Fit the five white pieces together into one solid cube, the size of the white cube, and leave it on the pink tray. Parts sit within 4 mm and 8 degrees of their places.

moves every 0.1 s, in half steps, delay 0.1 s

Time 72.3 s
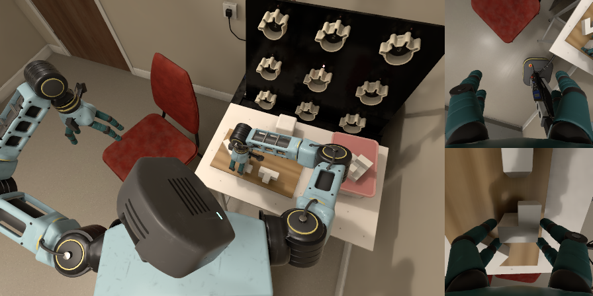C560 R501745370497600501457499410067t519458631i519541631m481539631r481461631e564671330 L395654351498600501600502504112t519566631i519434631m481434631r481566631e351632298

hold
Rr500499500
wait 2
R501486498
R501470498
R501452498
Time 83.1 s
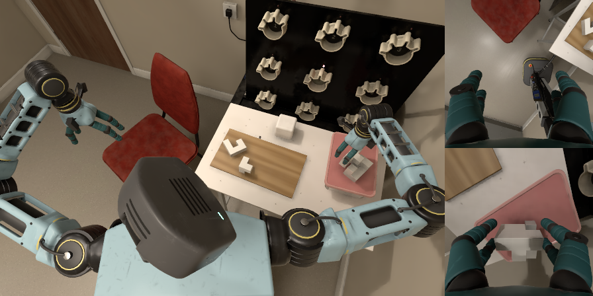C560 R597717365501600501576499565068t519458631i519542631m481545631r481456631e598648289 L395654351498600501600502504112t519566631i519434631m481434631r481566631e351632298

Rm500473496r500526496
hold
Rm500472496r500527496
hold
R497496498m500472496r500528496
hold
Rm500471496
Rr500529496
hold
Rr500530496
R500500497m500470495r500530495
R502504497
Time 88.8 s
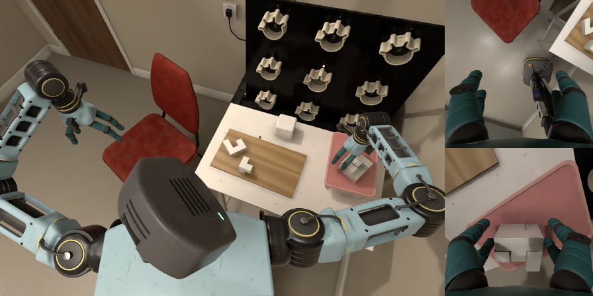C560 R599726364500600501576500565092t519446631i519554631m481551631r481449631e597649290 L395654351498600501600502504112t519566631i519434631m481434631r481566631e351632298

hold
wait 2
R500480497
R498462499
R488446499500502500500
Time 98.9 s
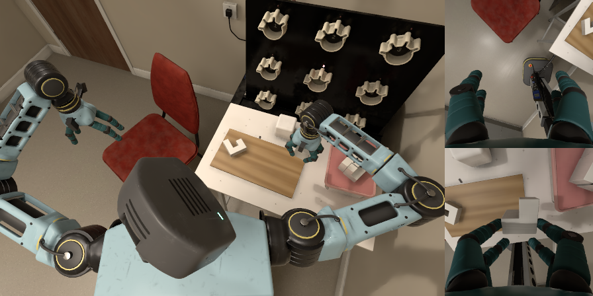C560 R555704359501600499588499452048t519469631i519533631m481524631r481475630e596648294 L395654351498600501600502504112t519566631i519434631m481434631r481566631e351632298

R609494475501404498500t500504499m500501500r500499500
R609496473500404500500
R609496473500408500500
R609494473501414498500t500505500i500492499m500499500r500501500
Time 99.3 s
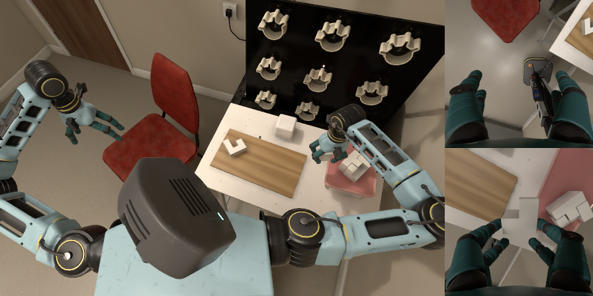C560 R573704354501600500600499509048t519469631i519533631m481525631r481475630e599644281 L395654351498600501600502504112t519566631i519434631m481434631r481566631e351632298

R608494474501426498500t500507499i500489498m500496499r500503499e502492458
R609496473500436497500i500488498m500495499r500504499
R607498471500450497500i500489498m500497499
R605502472500460497500t500505499i500491499m500501500r500500501
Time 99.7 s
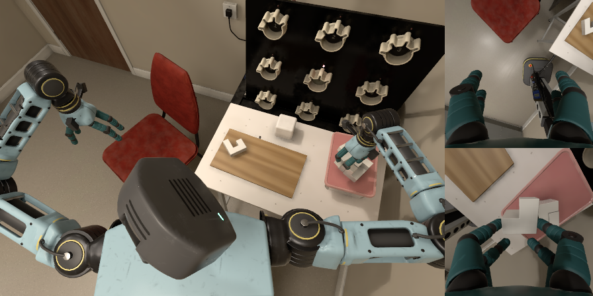C560 R590703350501600501588499547048t519469631i519533631m481522630r481477630e599642273 L395654351498600501600502504112t519566631i519434631m481434631r481566631e351632298

R594510476500474500500t500504499i500493499m500503500r500497500
R580520481500484500500m500504501r500496501
R550530488t500503500i500494500m500504501
R522534491t500505499i500492499m500501500r500499500
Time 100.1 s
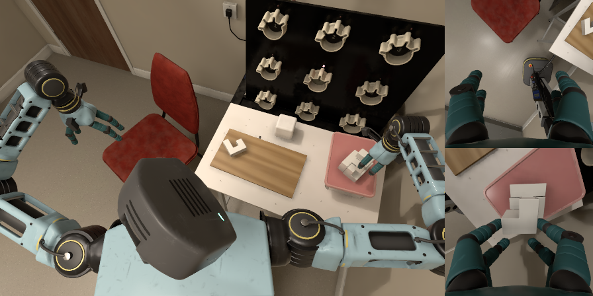C560 R609706345500600501577499564048t519469631i519533631m481524630r481475630e599641270 L395654351498600501600502504112t519566631i519434631m481434631r481566631e351632298

R504526495t500507499i500489498m500496499r500504499
Rt500508499i500488498m500495499r500505499
hold
R498498499501500498500t500507499i500489498m500498500r500502500
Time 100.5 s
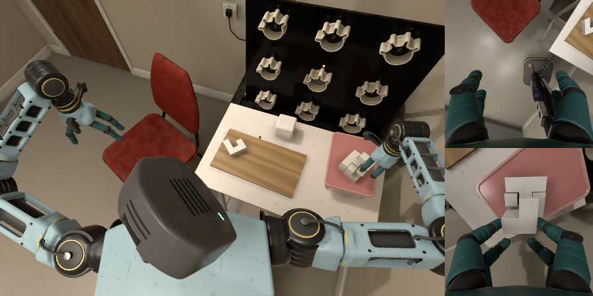C560 R610710345501600501577499564048t519469631i519533631m481522630r481478630e599641270 L395654351498600501600502504112t519566631i519434631m481434631r481566631e351632298

R498498499t500505499i500491499m500501500r500498500
R498500499t500504500i500493499m500504501r500496501
R497510498t500503500i500494500m500505501r500495501
R494520498502502501500m500505501r500496501
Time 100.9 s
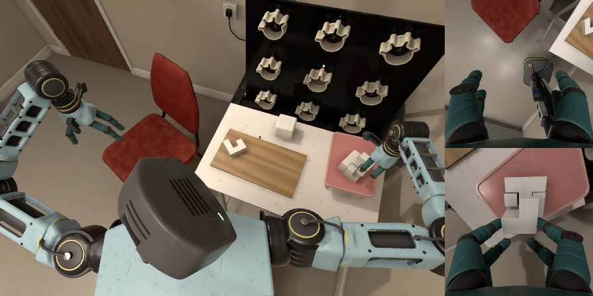C560 R610710345501600501577498564048t519469631i519533631m481523630r481477630e599641270 L395654351498600501600502504112t519566631i519434631m481434631r481566631e351632298

R493530500i500495499
R493532502t500505499i500493499m500500499r500499500
R496530502t500506499i500491498m500497499r500502499
R496524499t500507499i500489498m500495499r500504499
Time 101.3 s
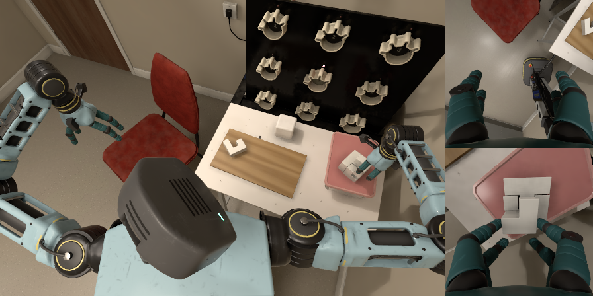C560 R609716345501600502577499564048t519469631i519533631m481525630r481474631e599641271 L395654351498600501600502504112t519566631i519434631m481434631r481566631e351632298

R497514498t500507499i500488498r500505499
hold
Rt500506499i500490499m500499500r500501500
Rt500505499i500492499m500502500r500498500
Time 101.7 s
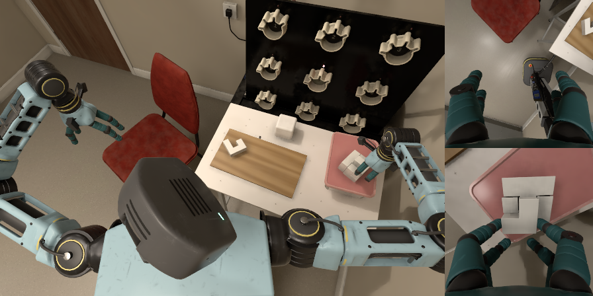C560 R609718345501600502577498564048t519469631i519533631m481521630r481478630e599641272 L395654351498600501600502504112t519566631i519434631m481434631r481566631e351632298

Rt500504499i500493499m500503501r500496501
Ri500494499m500504501r500495501
Rt500503500m500504501
R497498498t500505500i500492499m500501500r500499500
R496498499t500506499i500489498m500497499r500504499
Rt500508499i500487498m500494499r500506499
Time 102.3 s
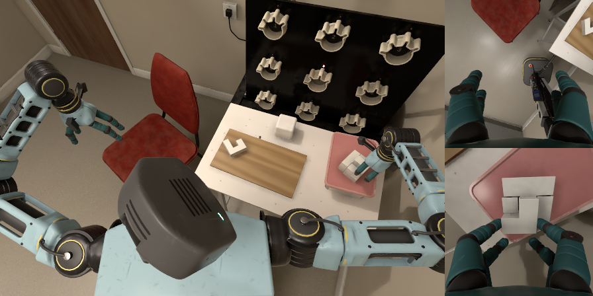C560 R609718345501600502577498564048t519468631i519533631m481525631r481474631e599641272 L395654351498600501600502504112t519566631i519434631m481434631r481566631e351632298

Ri500488498m500495499r500505499
Rt500506499i500490499m500498500r500501500
Rt500505499i500492499m500502500r500498500
Rt500504499i500493499m500504500r500496500
Rt500502499i500496499m500502500r500499500
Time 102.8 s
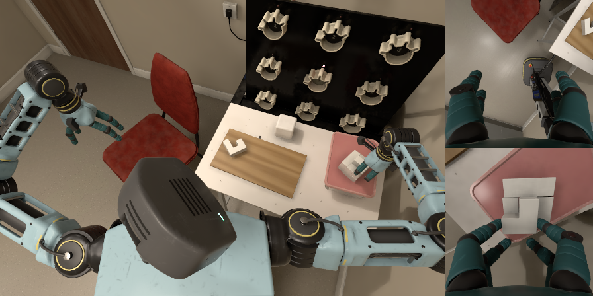C560 R609718346501600502577498564048t519469631i519533631m481521630r481478630e599641272 L395654351498600501600502504112t519566631i519434631m481434631r481566631e351632298

Rt500501500i500499500m500498500r500502500
Rt500498500i500502500m500499500r500501500
Rt500496500i500504500m500502500r500497500
Rt500489500i500510500m500515501r500485501
Rt500478500i500522500m500528501r500472501
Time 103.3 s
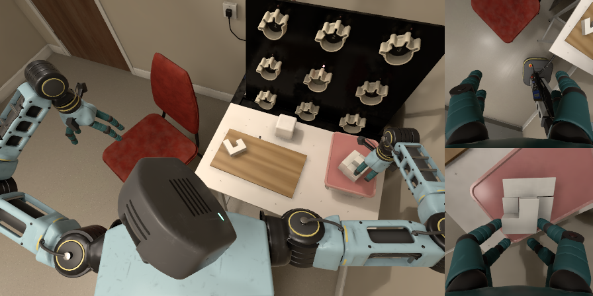C560 R609718346501600502577498564051t519467631i519535631m481522630r481478630e599641272 L395654351498600501600502504112t519566631i519434631m481434631r481566631e351632298

Rt500478500i500523500m500532501r500469501
Ri500515499
Ri500506499
hold
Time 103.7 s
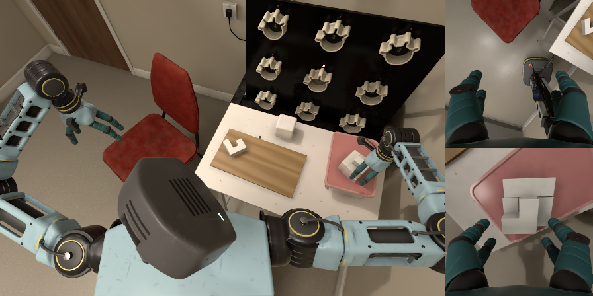C560 R609718346501600502577498564096t519444631i519556632m481552632r481448632e599641272 L395654351498600501600502504112t519566631i519434631m481434631r481566631e351632298

hold
hold
R498488499r500499500
R498470496
R484450501
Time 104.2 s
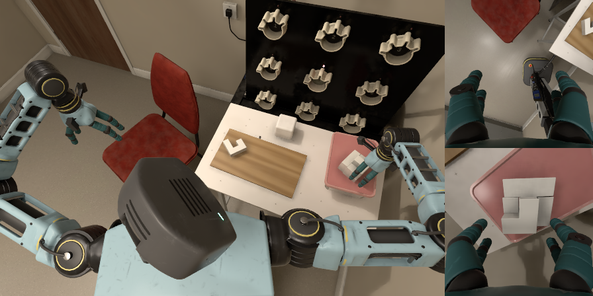C560 R609718346501600502577498564099t519442631i519557631m481557631r481443631e599641272 L395654351498600501600502504112t519566631i519434631m481434631r481566631e351632298

R462438511
R432448523
R405472533500502500500
R384498540500504500500
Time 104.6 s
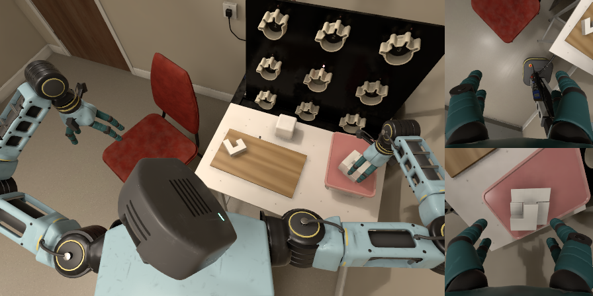C560 R603709347501600502577498564099t519442631i519557631m481557631r481443631e599641271 L395654351498600501600502504112t519566631i519434631m481434631r481566631e351632298

R373514544500506500500
R371518547499508502500
R372520548499508502500
R372518549500508500500
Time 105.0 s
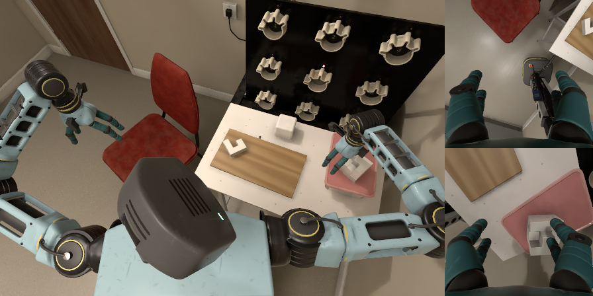C560 R582710355501600502579498561099t519442631i519557631m481557631r481443631e599644280 L395654351498600501600502504112t519566631i519434631m481434631r481566631e351632298

R371518550502510501500e482530592
R370516549502510501500
R371516550500510500500
R371518550500510500500
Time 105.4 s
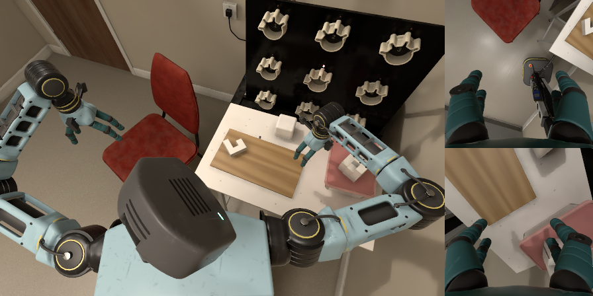C560 R560713365501600501583498556099t519442631i519557631m481557631r481443631e596649296 L395654351498600501600502504112t519566631i519434631m481434631r481566631e351632298

R372518549500510500500
R375516545502510501500
R374516543502508501500
R374516543502508501500
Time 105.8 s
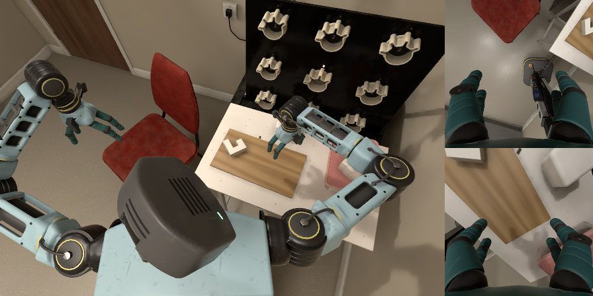C560 R537717374502600500586498551099t519442631i519557631m481557631r481443631e586655314 L395654352498600501600502504112t519566631i519434631m481434631r481566631e351632298

R375514545502508501500
R375516548502508501500
R378522548502506501500
R385530545502504501500
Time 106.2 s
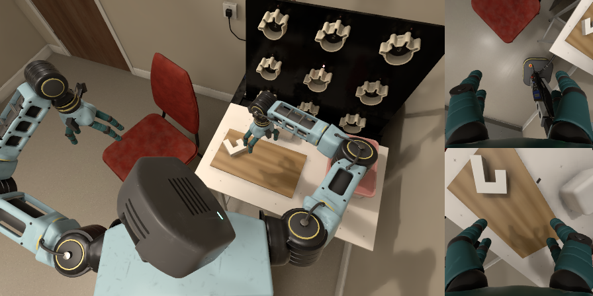C560 R518719381502600500588499547099t519442631i519557631m481557631r481443631e571659328 L395654351498600501600502504112t519566631i519434631m481434631r481566631e351632298

R397538540
R420542532502502501500
R449542521
R476534509
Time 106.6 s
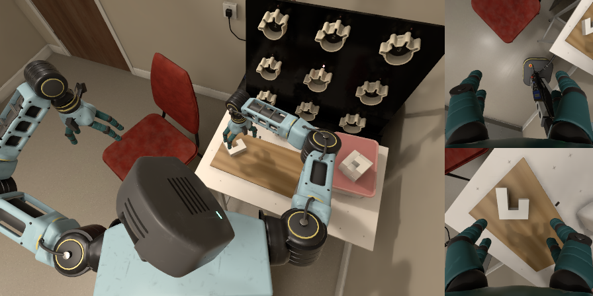C560 R498725389502600499590499544099t519442631i519557631m481557631r481443631e553663337 L395654351498600501600502504112t519566631i519434631m481434631r481566631e351632298

R493520502
hold
hold
hold
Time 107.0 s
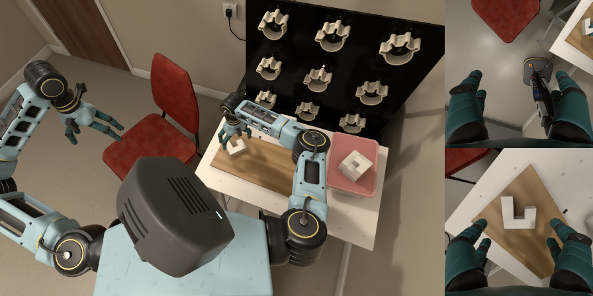C560 R493730391502600499590499544099t519442631i519557631m481557631r481443631e549665338 L395654351498600501600502504112t519566631i519434631m481434631r481566631e351632298

R501500498
hold
hold
R504500498
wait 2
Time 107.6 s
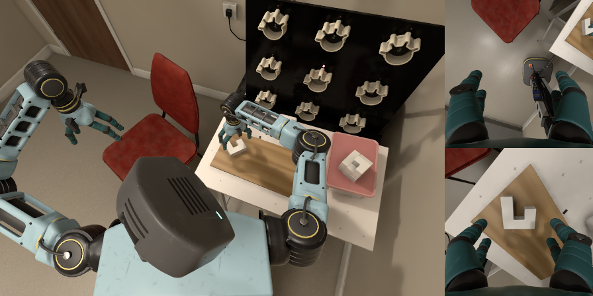C560 R493731391501600500590499544099t519442631i519557631m481557631r481443631e549665338 L395654351498600501600502504112t519566631i519434631m481434631r481566631e351632298

hold
R501512498
R500526497
R500546497
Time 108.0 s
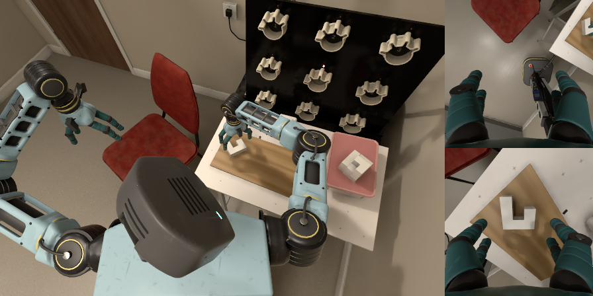C560 R493732391501600500590499544099t519442631i519557631m481557631r481443631e550665338 L395654351498600501600502504112t519566631i519434631m481434631r481566631e351632298

R500560497
R500564497
R498558499
R501546498
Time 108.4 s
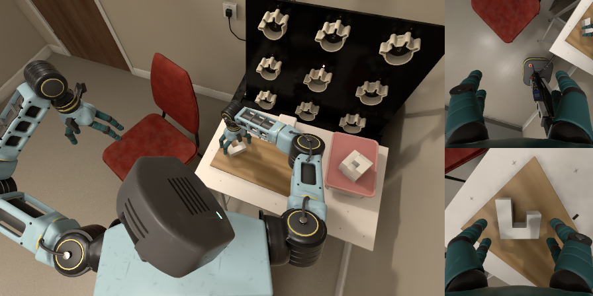C560 R492741391501600499590499544099t519442631i519557631m481557631r481443631e547669338 L395654351498600501600502504112t519566631i519434631m481434631r481566631e351632298

R503534500
R504520498
hold
hold
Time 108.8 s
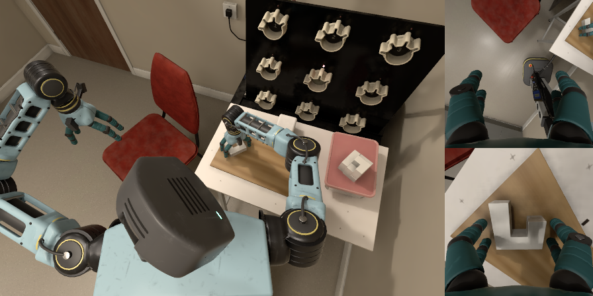C560 R493748391501600499590499544099t519442631i519557631m481557631r481443631e545672337 L395654351498600501600502504112t519566631i519434631m481434631r481566631e351632298

hold
Rt500506500i500494500m500494500r500506500
Rt500512500i500488500m500488500r500512500
Rt500512500i500488500m500488500r500512500
Rt500507500i500494500m500494500r500506500
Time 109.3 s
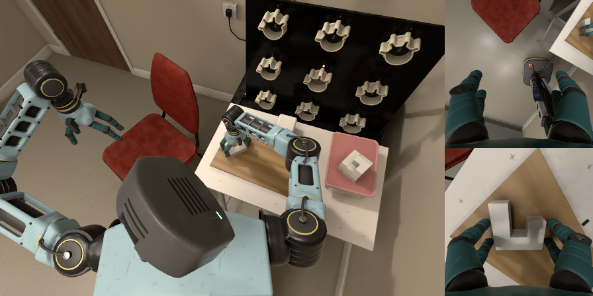C560 R493748391501600500590499544089t519448631i519553631m481552631r481447631e545672337 L395654351498600501600502504112t519566631i519434631m481434631r481566631e351632298

Rt500509500i500485500m500485500r500515500
Rt500523498i500464495m500464495r500535495
Rt500536493i500447484m500447484r500553484
Rt500534494i500451486m500451486r500549486
Rt500528495i500457489m500457489r500543489
Rt500524497i500463493m500463493r500536493
Rt500520498i500468495m500468495r500531495
Rt500517499i500472496m500472496r500527497
Rt500515499i500475497m500474497r500524497
Ri500476498m500476498r500523498
R501496498t500514500i500477498m500477498r500522498
R500480497
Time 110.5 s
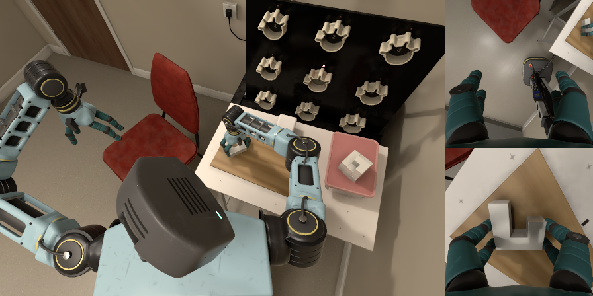C560 R493748391501600500590499544073t519456631i519545631m481545631r481456631e545672337 L395654351498600501600502504112t519566631i519434631m481434631r481566631e351632298

R500462497
R501440498t500515500i500476498m500476498r500523498
R502426497t500517499i500474497m500474497r500525497
R501428498i500473497m500473497r500526497
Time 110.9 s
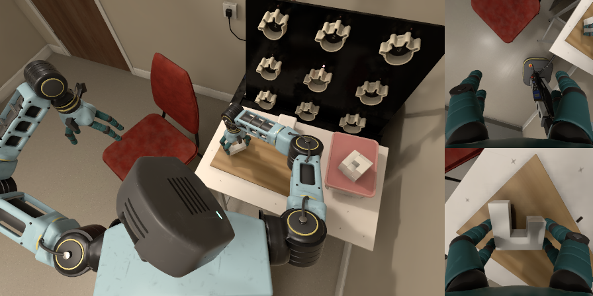C560 R492743391501600500590499544073t519456631i519545631m481545631r481456631e547670337 L395654351498600501600502504112t519566631i519434631m481434631r481566631e351632298

R500442497t500518499i500472497m500472497r500527497
R501466498
R501484498t500517499i500473497
hold
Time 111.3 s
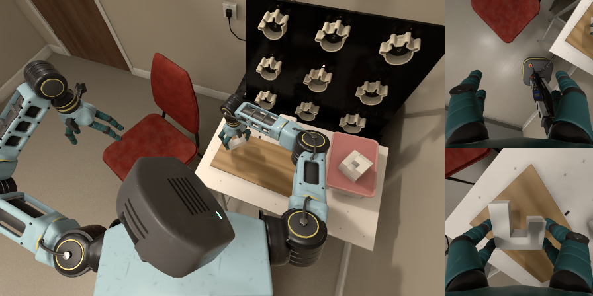C560 R492732391501600500590499544073t519456631i519545631m481545631r481456631e549665338 L395654351498600501600502504112t519566631i519434631m481434631r481566631e351632298

hold
hold
R502484497
R505466496500502500500
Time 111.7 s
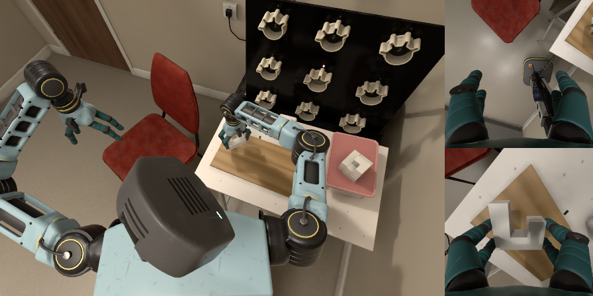C560 R492732391501600500590499544073t519456631i519545631m481544631r481456631e549665338 L395654351498600501600502504112t519566631i519434631m481434631r481566631e351632298

R509444494500508500500
R515428494500514500500
R526416489501524498500
R540412488501534498500
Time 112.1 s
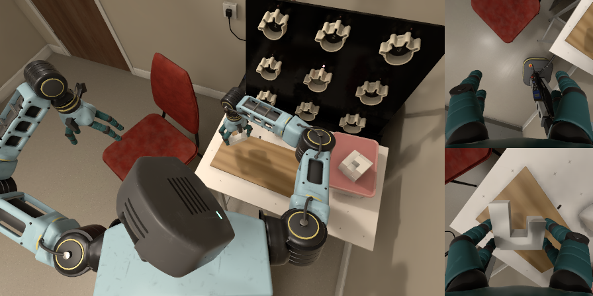C560 R494722391501600500592499539073t519456631i519545631m481544631r481456631e552662338 L395654351498600501600502504112t519566631i519434631m481434631r481566631e351632298

R561420483500546497500
R577434478498558499500
R591452474500570497500
R597468471498580496500
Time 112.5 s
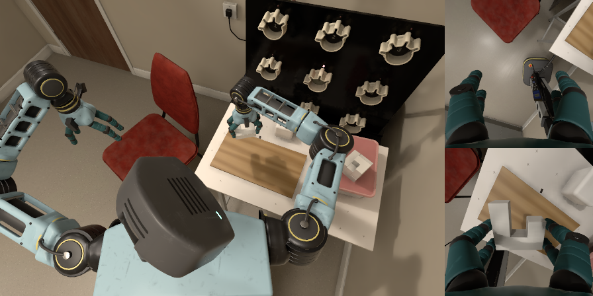C560 R505708389502600501599498511073t519456631i519545631m481544631r481456631e561657336 L395654351498600501600502504112t519566631i519434631m481434631r481566631e351632298

R603480470498588496500
R606488470496592495500
R606494470496594495500
R606498470495596496500
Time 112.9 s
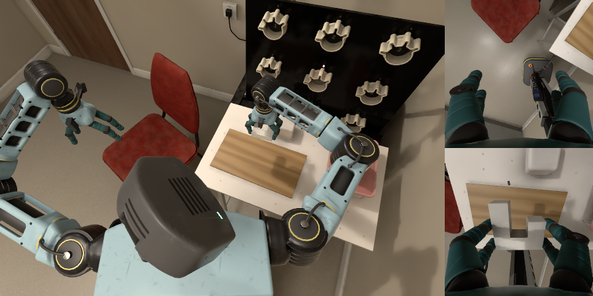C560 R523705384504600498591496459073t519456631i519545631m481544631r481456631e573655328 L395654351498600501600502504112t519566631i519434631m481434631r481566631e351632298

R607500469497596498500
R605500467497596498500e552488442
R605498467495596496500e547482445
R603496468495596496500
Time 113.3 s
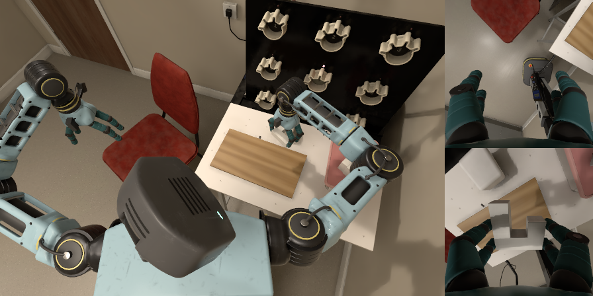C560 R540705380503600495559494420073t519456631i519545631m481544631r481456631e583654318 L395654351498600501600502504112t519566631i519434631m481434631r481566631e351632298

R604494469494596498500
R604494469494594498500
R604494469496594499500
R603496468496592499500m500473497r500526497
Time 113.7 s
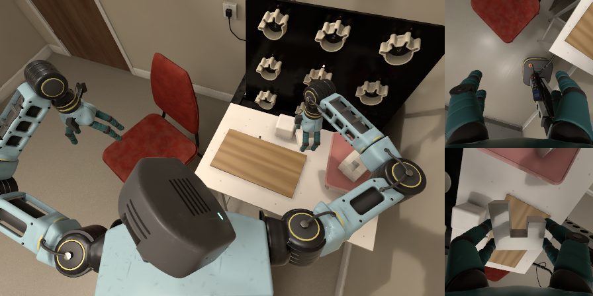C560 R562704373499600490497490400073t519456631i519545631m481544631r481456631e591651308 L395654351498600501600502504112t519566631i519434631m481434631r481566631e351632298

R603496468496586499500
R603498468496578499500
R604498469497568500500
R604498469497558500500
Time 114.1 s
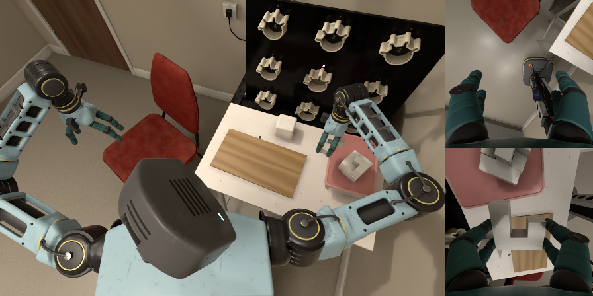C560 R578704368494599490453488413073t519456631i519545631m481545631r481456631e595649298 L395654351498600501600502504112t519566631i519434631m481434631r481566631e351632298

R603496468499546502500
R597498468500534500500
R587506471500522500500
R575518477500514497500
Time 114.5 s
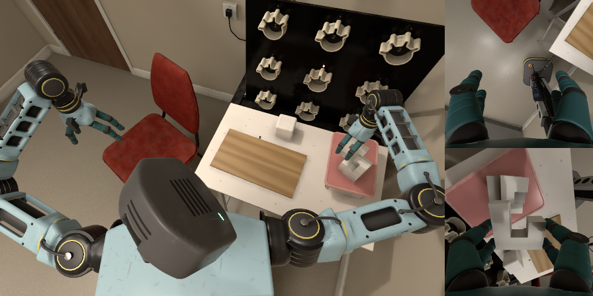C560 R599704362490599492427487433073t519456631i519545631m481545631r481456631e597647290 L395654351498600501600502504112t519566631i519434631m481434631r481566631e351632298

R548530486
R523536493
R505526496
hold
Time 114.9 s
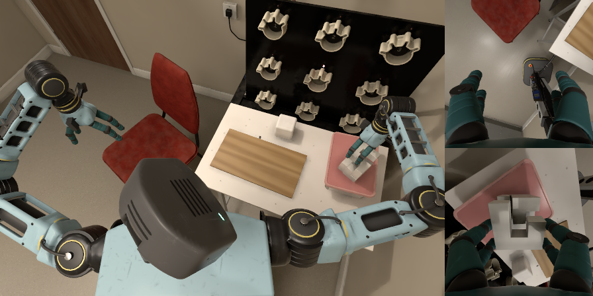C560 R607709359490599491424487436073t519456631i519545631m481545631r481456631e598647289 L395654351498600501600502504112t519566631i519434631m481434631r481566631e351632298

R497502498500500500500
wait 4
R497496498
hold
hold
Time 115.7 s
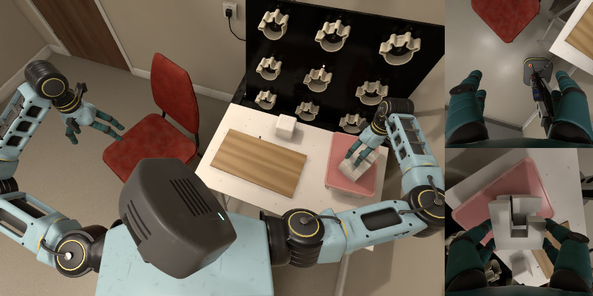C560 R607710359490599491424487436073t519456631i519545631m481545631r481456631e598648289 L395654351498600501600502504112t519566631i519434631m481434631r481566631e351632298

hold
R497502498502500501500
R496508495
R498510496
R500510497
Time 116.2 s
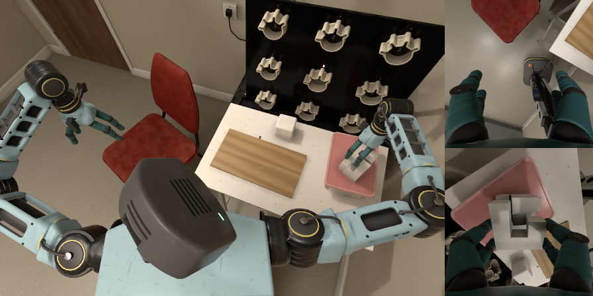C560 R606711359490599492424487436073t519456631i519545631m481545631r481456631e598648288 L395654351498600501600502504112t519566631i519434631m481434631r481566631e351632298

R498506499
hold
R497500498
R495498496
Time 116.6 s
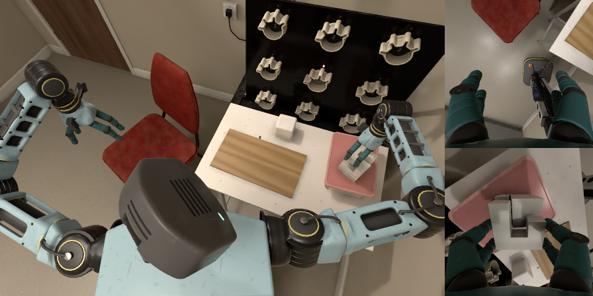C560 R606713359489599492424487436073t519456631i519545631m481545631r481456631e598648289 L395654351498600501600502504112t519566631i519434631m481434631r481566631e351632298

R495498494
hold
R495500496
R497502498
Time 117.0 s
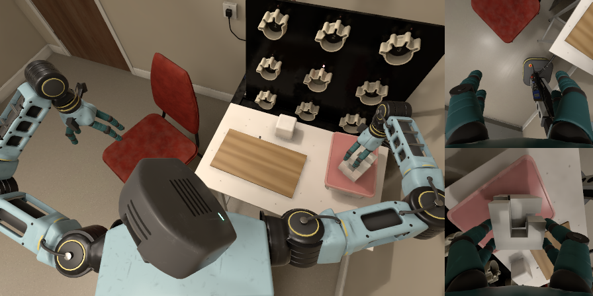C560 R606713359490599492424487436073t519456631i519545631m481545631r481456631e598648288 L395654351498600501600502504112t519566631i519434631m481434631r481566631e351632298

R497504498501500498500
R498504499502500497500
hold
hold
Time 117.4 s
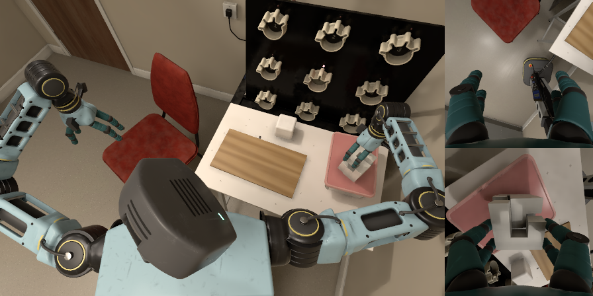C560 R606713359490599492424487436073t519456631i519545631m481545631r481456631e598648288 L395654351498600501600502504112t519566631i519434631m481434631r481566631e351632298

hold
R498502496505500496500
R496502495508500493500
R495504494509500492500
